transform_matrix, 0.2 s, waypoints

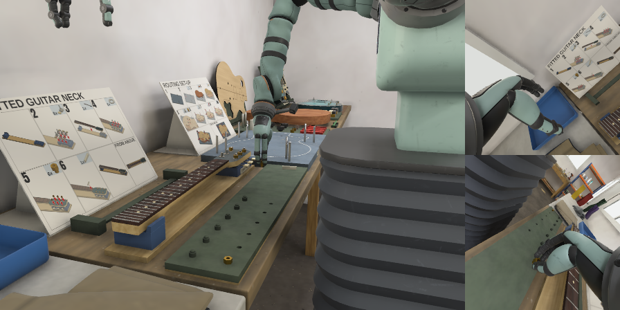R 332 -186 75, 0 0 -100, -5 100 0, 6, tips 12 30 104, 20 48 105, 5 48 105. L 501 255 388, 0 0 -100, -100 0 0, 70, tips 12 2 105, 18 -80 105, 3 -81 105. Base. Camera 77 774 329, 32 -92 -24, -94 -33 0
right matrix: -0.999 -0.048 0.002 0.332 -0.048 0.999 0.003 -0.186 -0.002 0.003 -1.000 0.075; gripper: 0.006; thumb: 0.012 0.030 0.104; index: 0.020 0.048 0.105; middle: 0.005 0.048 0.105
left matrix: -0.003 -1.000 0.003 0.501 -1.000 0.003 -0.002 0.255 0.002 -0.003 -1.000 0.388; gripper: 0.070; thumb: 0.012 0.002 0.105; index: 0.018 -0.080 0.105; middle: 0.003 -0.081 0.105
base: 0.000 0.000 0.000

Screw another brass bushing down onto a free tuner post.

right matrix: -0.998 -0.060 -0.001 0.334 -0.060 0.998 0.003 -0.193 0.001 0.003 -1.000 0.076; gripper: 0.000; thumb: 0.013 0.039 0.101; index: 0.019 0.045 0.104; middle: 0.005 0.044 0.103
left matrix: -0.003 -1.000 0.004 0.501 -1.000 0.003 -0.002 0.254 0.002 -0.004 -1.000 0.389; index: 0.017 -0.080 0.105
